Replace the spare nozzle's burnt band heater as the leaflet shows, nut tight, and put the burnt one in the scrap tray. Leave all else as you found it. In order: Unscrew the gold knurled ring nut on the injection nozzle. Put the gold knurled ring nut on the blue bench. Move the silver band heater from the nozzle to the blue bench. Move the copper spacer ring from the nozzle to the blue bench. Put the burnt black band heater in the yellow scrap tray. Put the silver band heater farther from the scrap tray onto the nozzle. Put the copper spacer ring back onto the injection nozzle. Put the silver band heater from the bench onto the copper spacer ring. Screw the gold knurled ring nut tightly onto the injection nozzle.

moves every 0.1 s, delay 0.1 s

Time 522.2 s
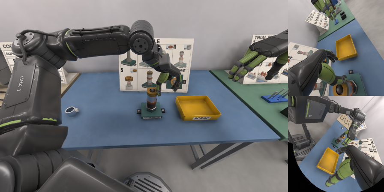C543 R591542319500600500400500500096t515488623i524605624m506606625r490540567l479539559e612524257 L525563330500600500405500468058t527489624i524416625m506416625r490460566l479461560e425524324 E522543

L480500509500514499500t488501500
L476501499500514500500t489508501
L475501489500515500500t492515501
L481500478500515499500t498519502
L489499471500514499500t504517501
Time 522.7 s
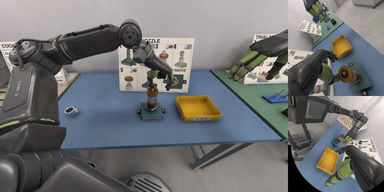C543 R591542319500600500400500500096t515488623i524605624m506606625r490540567l479539559e613524255 L516563330500600500400500493052t505484623i524416625m506416625r490460566l479461560e419529322 E522543

L501499470499514500500t508509501
L512499474499514500500t512501501e512498505
L520499482499514500500t511496501e520497508
L523499491500513499500t507491501e524498509
L521500502500514499500t500489501
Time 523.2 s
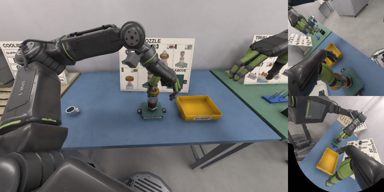C543 R591542319500600500400500500096t515488623i524605624m506606625r490540567l479539559e613524257 L520563319499600500402499518070t521501624i524416625m506416625r490460566l479461560e422530324 E522543

L515500511500514499500t496489500
L505500517500514499500t491494500
L495500519500514499500t492500500
L484500515500515499500t490506500
L476500508499515499500t494511500
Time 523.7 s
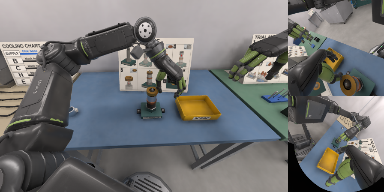C543 R591542319500600500400500500096t515488623i524605624m506606625r490540567l479539559e612524257 L524563325499600500409499541048t516479624i524416625m506416625r490460566l479461560e430533328 E522543

L473500497499514499500t499514500
L474499489500513499500t505511500
L477498492500514500500t509505501
L482498502499513500500t509499501
L490498506499508499500t505497501
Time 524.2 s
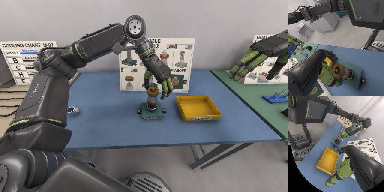C543 R591542319500600500400500500096t515488623i524605624m506606625r490540567l479539559e613524256 L512562324500600500423500563064t513495624i524416625m506416625r490460566l479461560e426537327 E522543

L497499504500503500500t501496500e501498500
L499499500500501500500t499496500
hold
Lt500495500i500505500m500505500
L500499499500499500500t500488500i500512500m500512500
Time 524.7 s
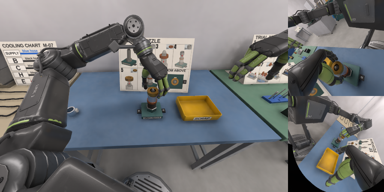C543 R591542319500600500400500500096t515488623i524605624m506606625r490540567l479539559e613524256 L510562325500600499426500567059t515491624i524416625m506416625r490460566l479461560e425537327 E522543

L500499499500497500500t500488500i500512500m500512500
L500499499t500490500i500505500m500505500
L500499499500498500500t500497500m500502499
L500499499500489500500t501485497i499507498m500507497r500500498l500499498
L499499499500478500500t502474493i498513497m500513495r500500497l501500497
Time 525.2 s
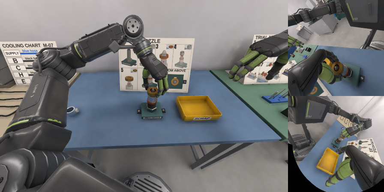C543 R591542319500600500400500500096t515488623i524605624m506606625r490540567l479539559e613524256 L510562325500600499422500563042t515483625i524425626m506426625r490460566l479461560e425537327 E522543

L499498499501465500500t503469491i498515496m500514495r500500497l501500497e475491487
L499497499501454500500t503469491i498517496m500516495r500500497l501500497
L499497498500450500500r500500497
L500497499500452499500r500500497l500500498
L500496499500467499500r500499497l500500498e493483490
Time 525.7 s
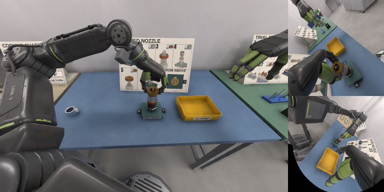C543 R591542319500600500400500500096t515488623i524605624m506606625r490540567l479539559e613524256 L510562326499600500400499493039t515481624i523426625m506426625r490460561l479461555e414532321 E522543

L499495499500486499500e498490495
Lt503470492r500499497l500499498
hold
Lt503471492i499516497m500515496r500499498l500499498
Lt502472492i499515497m500514496l500499499
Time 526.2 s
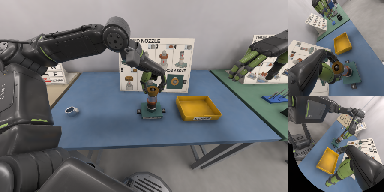C543 R591542319500600500400500500096t515488623i524605624m506606625r490540567l479539559e613524256 L510561326500600499404500472039t515481624i523426625m506427625r490459557l478460552e412528318 E522543

Rt500503501i500496501m500497500 L500498499t502474493r500499499l500499499
R493500499t500512501i500485501m500488500 L500489499t502475493i498514497m499513496r499498499
R483501500i500486501m500488500 L499477499t502475494
R470503501t500512500i500490500m500488500 L491477499500498500500t502476494i498513497
R459504502t500504501i499500500m500498500r500500499e497499502 L482484500500495500500m500512496
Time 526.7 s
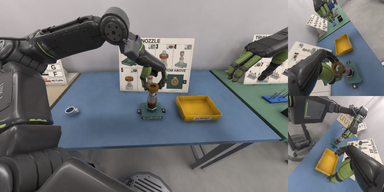C543 R586543319500600500400500500078t515499624i524591626m506594625r490540567l479539559e613525256 L510556326501600500404500472040t515481624i524426625m505427625r490457556l478459551e412527318 E522543

R452505502t500503500i500499500m500498500e494497506 L468494500500492500500
R449504503t500507500i500498500m500497500e492498508 L456501501500489500500
R449505503t500515500i500493500m500492500r500500498l500500498e490498511 L451509502500486500500
R451505503t500500499i500499500m500498500r500501500l500499500e488497513 L451515502500486501500
R452505502t500495500r500500501l500500501e486497514 L454521502500486501500
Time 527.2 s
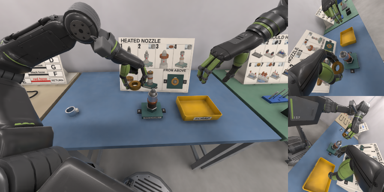C543 R561546322500600500400500500059t515512625i523586626m506587625r490540565l479539558e610523260 L489556327501600500411501454040t515481624i524426625m506427625r489457556l478459551e398532309 E522543

R452505502r500500501e484497516 L456524502500486501500
R452505502t500497500e482496516 L456526501500486501500
R452505502e480496516 L456526501500486500500
R451506502e477496517 L456526501500486500500
R452506502e474495518 L456526501500486501500
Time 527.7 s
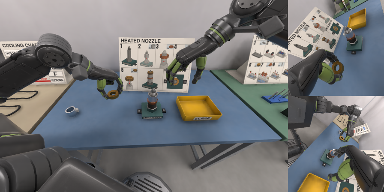C543 R534549324500600500400500500069t515505625i523588626m506589625r490540566l479539560e601521268 L465570329501600500427501432040t515481624i524426625m506427625r489457556l478459551e381549290 E522543

R455505503 L459526501500487501500
R457505503501500500500 L463527501500488501500
R468509501 L474530500500492501500
R480515500 L486534500501496501500e497514473
R492524500 L496528499e499510483
